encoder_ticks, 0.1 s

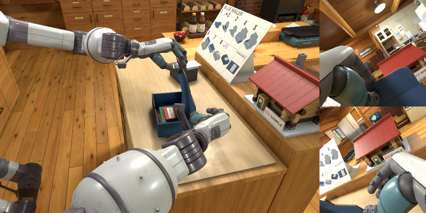R joints 90 63 -71 97 122 -15 27, 827 -222 941, 12 92 -37, 99 -13 0, 26, tips 21 35 153, 30 81 155, 6 81 155. L joints 92 31 -67 117 -3 -74 69, 813 -29 1021, 67 -9 -74, -73 10 -67, 0, tips 21 -48 153, 30 -68 155, 6 -68 155. Torso joints 384. Base. Camera 538 -760 1388, 21 79 -57, 96 -26 -1
3075,2769,1235,3153,3441,1883,2356,26,21,35,153,30,81,155,6,81,155,3094,2406,1288,3380,2017,1203,2835,0,21,-48,153,30,-68,155,6,-68,155,384,0,0,2048

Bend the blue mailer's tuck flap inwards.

3073,2767,1237,3149,3443,1881,2354,26,21,35,153,30,81,155,6,81,155,3056,2411,1272,3383,1900,1231,2878,0,22,-51,152,30,-63,153,6,-64,153,384,0,0,2048
